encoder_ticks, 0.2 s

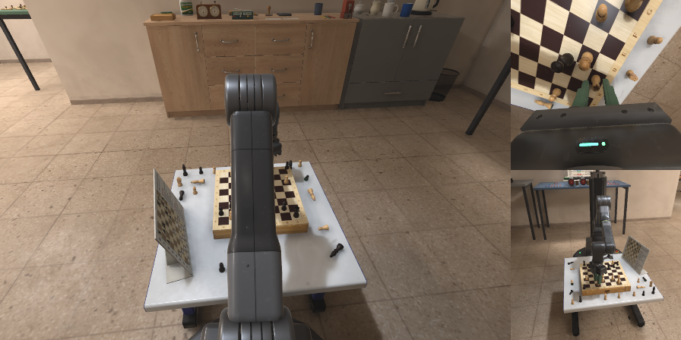R joints -2 56 55 0 69 57, 711 -39 483, 0 0 -100, 81 58 0, 25. Torso joints 20. Base. Camera -82 1 1075, 79 1 -61, 1 -100 0
2022,2687,2670,2048,2836,2691,25,20,0,0,2048

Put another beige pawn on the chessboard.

2022,2687,2669,2048,2835,2691,25,20,0,0,2048
